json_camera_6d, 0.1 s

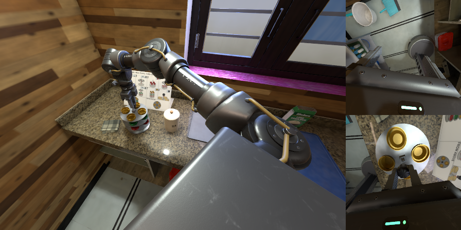R -251 -68 727, 0 68 73, 12 -73 67, 30. L -531 379 138, 0 68 73, 73 -50 47, 110. Base. Head -43 47. Camera 702, 0 -68 -73
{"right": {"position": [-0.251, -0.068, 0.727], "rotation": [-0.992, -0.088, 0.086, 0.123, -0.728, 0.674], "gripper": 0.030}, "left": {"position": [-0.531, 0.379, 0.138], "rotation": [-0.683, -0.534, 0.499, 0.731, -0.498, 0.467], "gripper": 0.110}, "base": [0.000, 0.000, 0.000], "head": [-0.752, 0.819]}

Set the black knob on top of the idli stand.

{"right": {"position": [-0.249, -0.069, 0.727], "rotation": [-0.992, -0.091, 0.083, 0.123, -0.727, 0.676], "gripper": 0.000}, "left": {"position": [-0.530, 0.378, 0.138], "rotation": [-0.683, -0.534, 0.499, 0.731, -0.498, 0.467], "gripper": 0.110}, "base": [0.000, 0.000, 0.000], "head": [-0.750, 0.820]}
